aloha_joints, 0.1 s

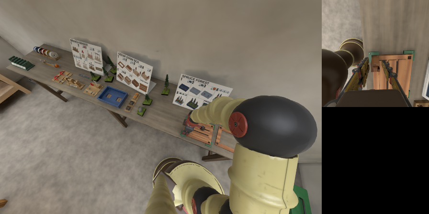R joints -37 4 40 116 -1 20 -69, 343 233 87, 1 0 -100, 96 28 1, 42. Torso joints 305. Base. Camera 26 236 928, 38 30 -88, 62 -78 0
[-0.644, 0.078, 0.696, 2.016, -0.018, 0.343, -1.196, 0.32, 0.305, 0.000, 0.000, 0.000]

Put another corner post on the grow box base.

[-0.644, 0.070, 0.692, 2.021, -0.018, 0.350, -1.196, 0.32, 0.305, 0.000, 0.000, 0.000]
